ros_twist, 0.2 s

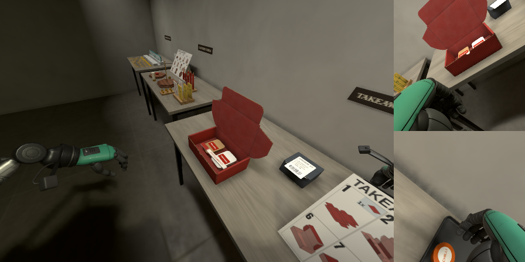R 352 -736 851, -4 -2 -100, 40 -92 0, 58, tips 15 10 124, 21 83 125, 4 83 125, -12 84 122, -27 86 109. L 438 245 943, 10 -14 -99, -56 81 -17, 21, tips 15 -29 124, 21 -65 125, 4 -65 125, -13 -65 121, -27 -67 109. Base. Head -5 35. Camera 118 -8 1367, 77 -7 -63, -9 -100 1

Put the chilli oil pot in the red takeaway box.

right_twist: {linear: {x: 0.005, y: -0.001, z: -0.022}, angular: {x: 0.00, y: 0.00, z: 0.00}}
right_gripper: {position: 0.058}
right_thumb: {thumb_x: 0.000, thumb_y: 0.000, thumb_z: 0.000}
right_index: {index_x: 0.000, index_y: 0.000, index_z: 0.000}
right_middle: {middle_x: 0.000, middle_y: 0.000, middle_z: 0.000}
right_ring: {ring_x: 0.000, ring_y: 0.000, ring_z: 0.000}
right_little: {little_x: 0.000, little_y: 0.000, little_z: 0.000}
left_twist: {linear: {x: 0.000, y: 0.000, z: 0.000}, angular: {x: 0.00, y: 0.00, z: 0.00}}
left_gripper: {position: 0.021}
left_thumb: {thumb_x: 0.000, thumb_y: 0.000, thumb_z: 0.000}
left_index: {index_x: 0.000, index_y: 0.000, index_z: 0.000}
left_middle: {middle_x: 0.000, middle_y: 0.000, middle_z: 0.000}
left_ring: {ring_x: 0.000, ring_y: 0.000, ring_z: 0.000}
left_little: {little_x: 0.000, little_y: 0.000, little_z: 0.000}
cmd_vel: {linear: {x: 0.000, y: 0.000}, angular: {z: 0.00}}
head: {pan: 0.00, tilt: 0.00}
